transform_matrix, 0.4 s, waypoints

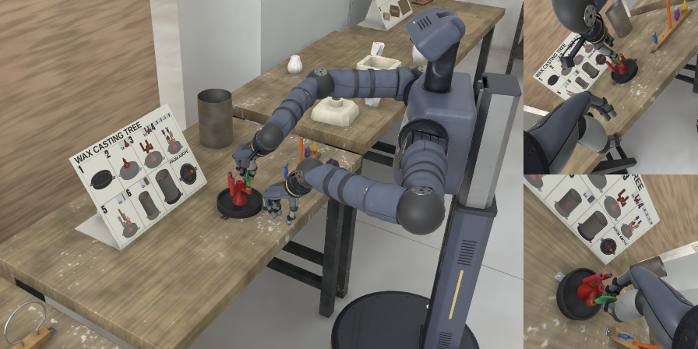R 563 76 931, -8 -26 -96, 93 -38 3, 4, tips 15 36 124, 24 54 126, 7 55 125, -10 43 56, -22 42 51. L 405 302 963, 1 0 -100, -82 57 -1, 30, tips 15 -24 124, 24 -69 126, 6 -70 125, -10 -41 66, -21 -39 60. Base. Camera 160 1525 1887, 20 -82 -54, -97 -24 0
right matrix: 0.371 0.925 -0.075 0.563 0.888 -0.378 -0.261 0.076 -0.270 0.030 -0.962 0.931; gripper: 0.004; thumb: 0.015 0.036 0.124; index: 0.024 0.054 0.126; middle: 0.007 0.055 0.125; ring: -0.010 0.043 0.056; little: -0.022 0.042 0.051
left matrix: -0.569 -0.822 0.006 0.405 -0.822 0.569 -0.001 0.302 -0.003 -0.006 -1.000 0.963; gripper: 0.030; thumb: 0.015 -0.024 0.124; index: 0.024 -0.069 0.126; middle: 0.006 -0.070 0.125; ring: -0.010 -0.041 0.066; little: -0.021 -0.039 0.060
base: 0.000 0.000 0.000

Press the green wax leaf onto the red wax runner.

right matrix: 0.372 0.925 -0.076 0.563 0.888 -0.378 -0.262 0.074 -0.271 0.030 -0.962 0.928; gripper: 0.000; thumb: 0.019 0.058 0.115; index: 0.021 0.041 0.121; middle: 0.006 0.045 0.120
left matrix: -0.569 -0.822 0.006 0.405 -0.822 0.569 -0.001 0.301 -0.002 -0.006 -1.000 0.963
